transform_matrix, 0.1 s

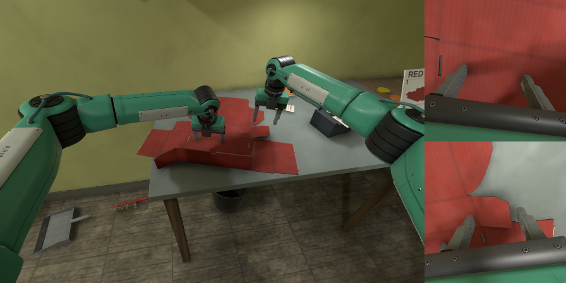R 775 -151 66, 0 6 -100, -10 -99 -6, 70. L 700 63 17, 26 -2 -97, -9 -100 0, 90. Base. Head 5 43. Camera 135 6 526, 73 6 -68, 8 -100 0
right matrix: 0.995 -0.097 0.002 0.775 -0.097 -0.994 0.057 -0.151 -0.003 -0.057 -0.998 0.066; gripper: 0.070
left matrix: 0.962 -0.088 0.260 0.700 -0.085 -0.996 -0.023 0.063 0.261 0.000 -0.965 0.017; gripper: 0.090
base: 0.000 0.000 0.000
head: 0.083 0.745

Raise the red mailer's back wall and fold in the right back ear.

right matrix: 0.995 -0.096 0.000 0.776 -0.096 -0.994 0.058 -0.153 -0.006 -0.057 -0.998 0.060
left matrix: 0.967 -0.091 0.238 0.696 -0.089 -0.996 -0.018 0.064 0.239 -0.003 -0.971 -0.004
